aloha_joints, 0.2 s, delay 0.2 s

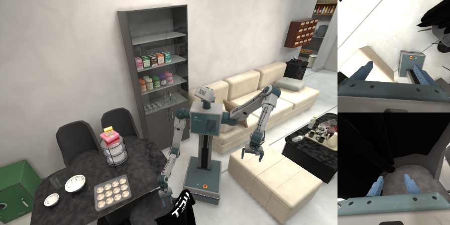R joints 25 5 75 24 -70 -40, 726 -226 717, 50 30 -81, 58 -81 5, 56. L joints -12 146 120 138 -54 20, 451 379 1125, 0 0 -100, 0 -100 0, 110. Torso joints 706. Camera 1448 114 2162, -79 -28 -55, -28 96 -8
[-0.211, 2.551, 2.093, 2.403, -0.943, 0.351, 1.00, 0.441, 0.094, 1.305, 0.426, -1.222, -0.690, 0.51, 0.706]

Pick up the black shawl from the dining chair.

[-0.209, 2.548, 2.095, 2.398, -0.944, 0.354, 1.00, 0.494, 0.089, 1.125, 0.448, -1.151, -1.089, 0.58, 0.706]
